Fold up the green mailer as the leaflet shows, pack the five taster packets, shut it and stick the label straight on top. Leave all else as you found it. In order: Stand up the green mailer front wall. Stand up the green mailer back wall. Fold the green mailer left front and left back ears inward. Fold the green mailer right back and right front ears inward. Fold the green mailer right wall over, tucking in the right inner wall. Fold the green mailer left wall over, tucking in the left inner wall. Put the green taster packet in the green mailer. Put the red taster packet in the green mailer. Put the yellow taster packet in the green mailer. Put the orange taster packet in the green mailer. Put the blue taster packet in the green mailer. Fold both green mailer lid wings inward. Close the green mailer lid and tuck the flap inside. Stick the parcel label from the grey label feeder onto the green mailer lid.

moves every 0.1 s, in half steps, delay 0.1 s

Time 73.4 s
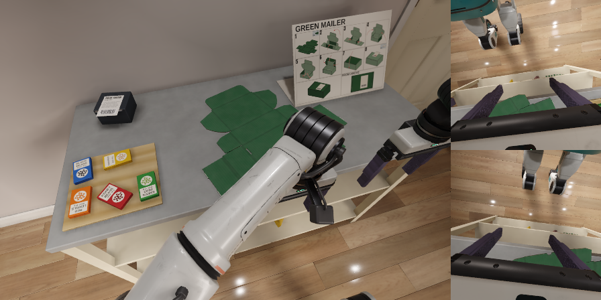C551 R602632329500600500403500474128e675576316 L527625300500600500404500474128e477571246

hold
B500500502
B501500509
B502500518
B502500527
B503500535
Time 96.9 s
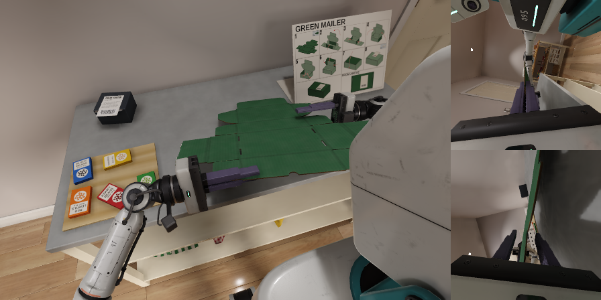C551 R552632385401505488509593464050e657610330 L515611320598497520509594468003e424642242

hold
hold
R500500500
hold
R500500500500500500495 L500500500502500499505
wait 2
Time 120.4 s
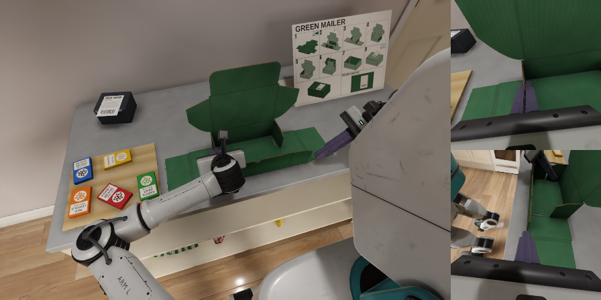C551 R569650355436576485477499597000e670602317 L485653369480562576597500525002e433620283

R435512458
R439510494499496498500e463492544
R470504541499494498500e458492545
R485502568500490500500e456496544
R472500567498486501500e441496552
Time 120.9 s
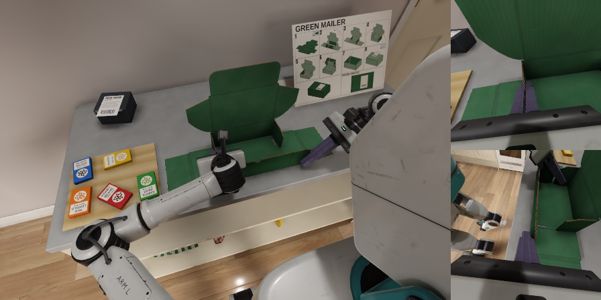C551 R558652358439577481471500596000e660601327 L485653369480562576597500526002e433620283

R450498553500484500500
R432500532502486499500
R425500505503488500500
R428500478501490502500
R442500461
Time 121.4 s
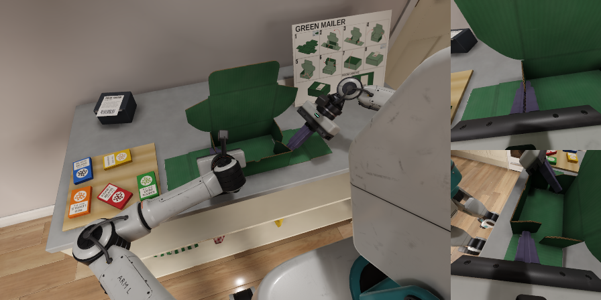C551 R540652363442576473458500591000e642600340 L485653369480562576597500526002e433620283

R463504453
R483504463
R496502484500500500500
hold
hold
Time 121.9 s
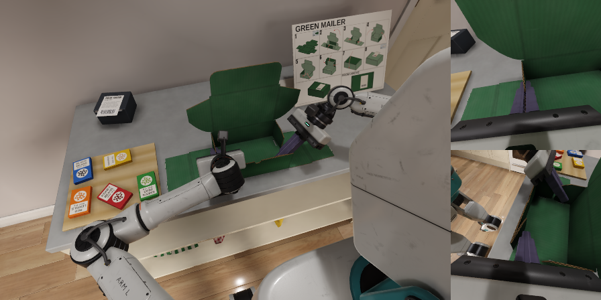C551 R535653356442577473458500591000e642600340 L485653369481562576597500524002e432620283

R509500516
R523498545
R547496558500504500500
R566496546500510503500e538498480
R576488537497516507500
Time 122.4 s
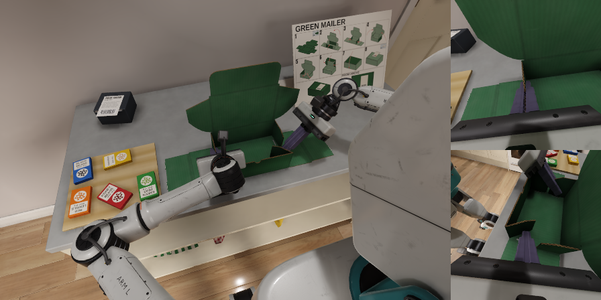C551 R545652366440576475461500592000e646600338 L485653369480562576597500525002e433620283

R577476535497522512500
R579468537496526518500
R579464537495528521500
R560474528494522516500
R528486515
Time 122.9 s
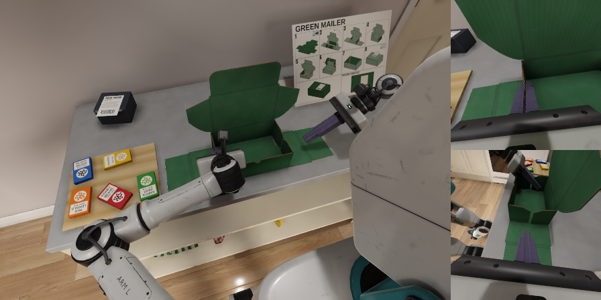C551 R565644375425565487483500599000e663603325 L485653369480562576597500525002e433620283

R505498504498502501500
R498500501
hold
hold
R542496517500502497540
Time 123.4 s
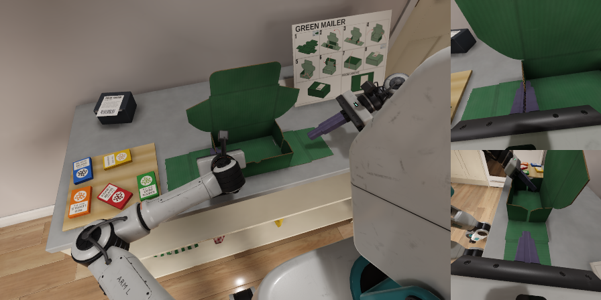C551 R566644375424564487484500599000e663603325 L485653369480562576597500525002e433620283

R585494535502506496540 L498504501502500499500
R598494540500506497540 L497502500505500489500
R589502537499504496540 L496502501506500478500
R552520524499498496540e497498502 L494504499508500474500
R513538508500492500531e488504514 L496504498508500474500
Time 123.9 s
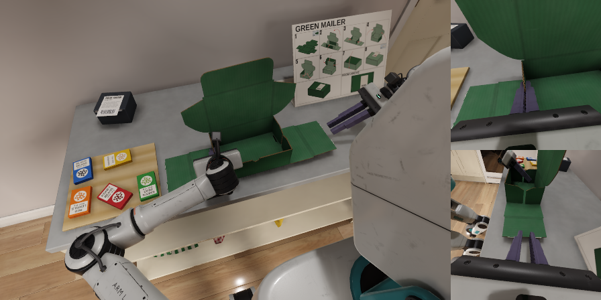C551 R587644384426566490487500599040e666603322 L485653369488562578596487525002e429622278

R478530494499488506500e486508515 L497504500506500484500
R458510486498488511500
R452500485498490514500
R453498487495492514500
R461482491481510508500
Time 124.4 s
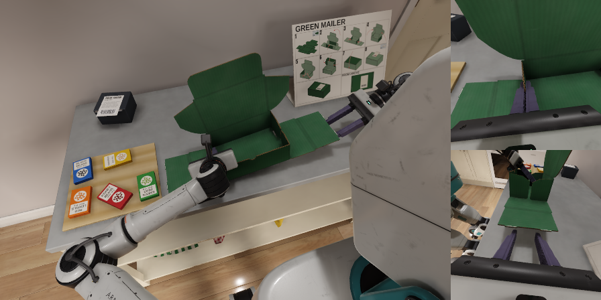C551 R577648381421558481477501597050e662606326 L484653369492561579595480525002e428623275

R468468496468528501500
R474462499465538496500 L501504502500500507500
R474466499465542493500 L503504500498500514500
R474472499467542492500 L503504500497500517500
R472476498469542491500 L504504502496500518500
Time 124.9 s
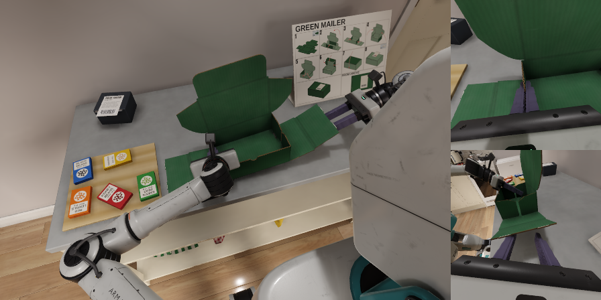C551 R570639380418557491511531594050e665603323 L484653369487562578596488526002e429622278

R469480498469544491500 L506504501497500520500
R466482495470544492500 L506504501497502520500
R464484494471544494500e504474492
R462484495471546494500 Le500492503
R458488493470546497500
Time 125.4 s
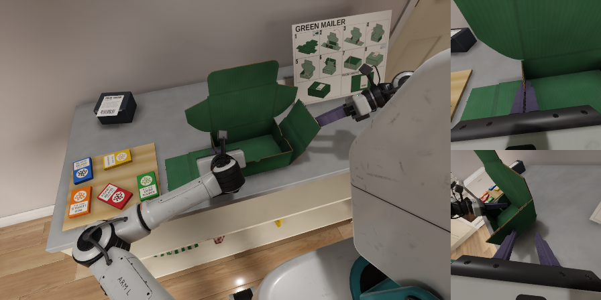C551 R560634379423563508550552569050e666596321 L485653369480562576597499526002e433620283

R454492491473546500500
R450498489474548499500
R447502489477548499500 L502504499501502502500
R443510487482542496500
R443518487489532488500
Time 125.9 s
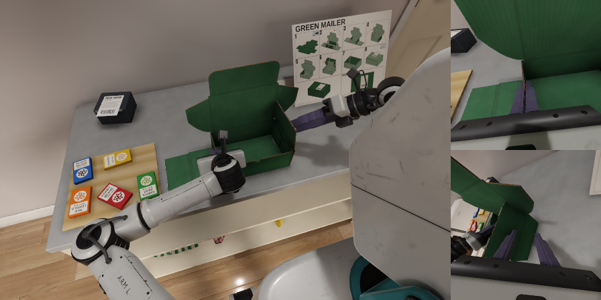C551 R547634376432568526573562530049e660588325 L485653369480562576597500526002e433620283

R447524489500522476500
R457528492506512464500
R475532496510506456500
R490532500511502450500
R498532501511502447500
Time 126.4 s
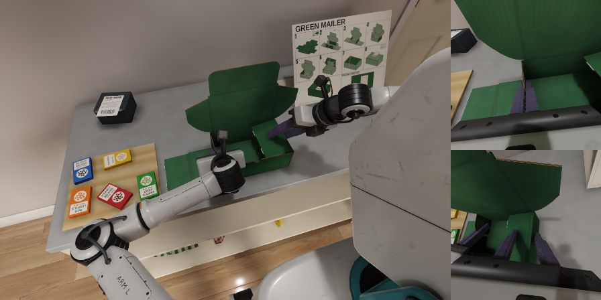C551 R538640374461584537592531524050e636572335 L485653369480562576597500526002e433620283

R500534500513500449500
R508536501511500460500e419472507
R515532504507500475500e452486502
R512522503502500489500
R504510502499500496500
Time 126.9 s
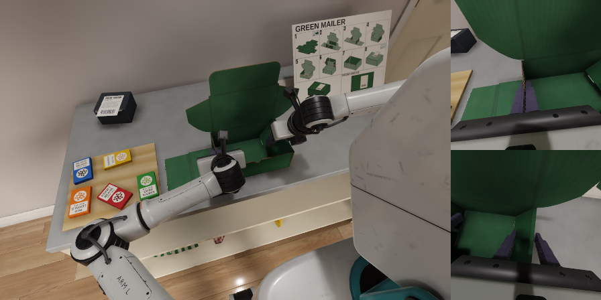C551 R539648374488589544597501525050e619566337 L485653369480562576597500525002e433620283

hold
hold
R512508503500500500460 L498504501
R521512505500500500460
R515510504500500500460
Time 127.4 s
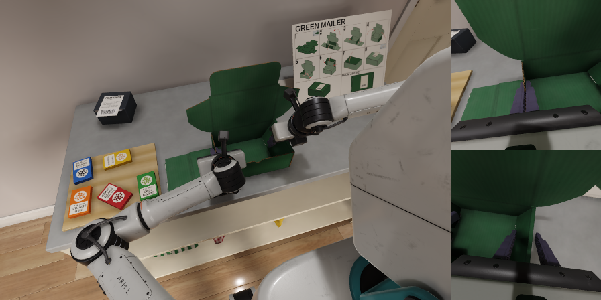C551 R541649375488589544597500525050e621567337 L485653369480562576597500525002e433620283

hold
R501502502499502498460
R511502505500502497474
R507504503
hold
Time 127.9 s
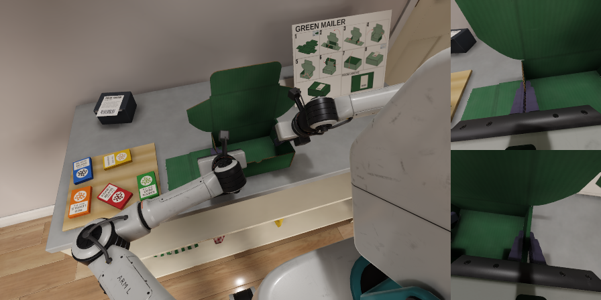C551 R542649375488589544597501525008e622567337 L486653369480562576597500525002e433620283

hold
hold
R499506498499500498540
R499506498500500500540
R499506498498500501540
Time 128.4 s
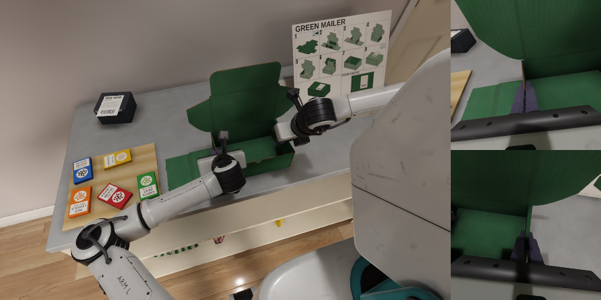C551 R542649375489589545597500525008e621567337 L486653369480562576597500525002e433620283

R497506500498500501540
R497506500500500500540
R498500501500500500540
R500500500500500500533
hold
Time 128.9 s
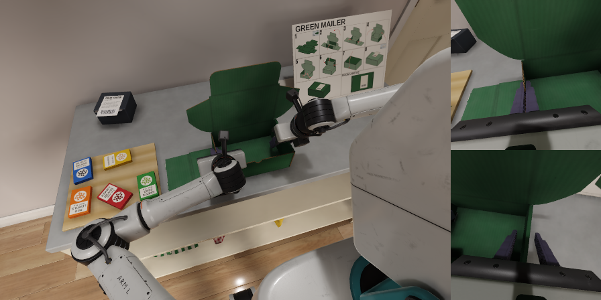C551 R542650375489589544597500525048e621567337 L486653369480562576597500525002e433620283

hold
hold
hold
hold
R501492504501490492500
